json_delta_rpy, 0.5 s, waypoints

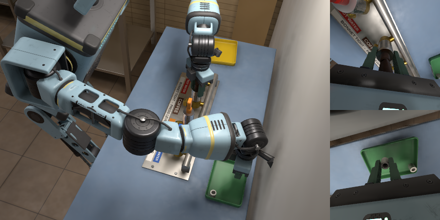R 671 -244 67, 0 0 -100, -6 -100 0, 19. L 473 24 125, 0 -1 -100, 68 -74 0, 39. Base. Camera 573 -822 1033, -16 61 -77, 97 26 0

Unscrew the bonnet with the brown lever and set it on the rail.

{"right": {"position": {"x": 0.5, "y": -0.4, "z": 0.7}, "rotation": {"roll": 0.0, "pitch": -0.1, "yaw": 0.0}, "grip": 0.09}, "left": {"position": {"x": 0.0, "y": -0.1, "z": -0.1}, "rotation": {"roll": 0.7, "pitch": 0.0, "yaw": 31.1}, "grip": 0.49}}
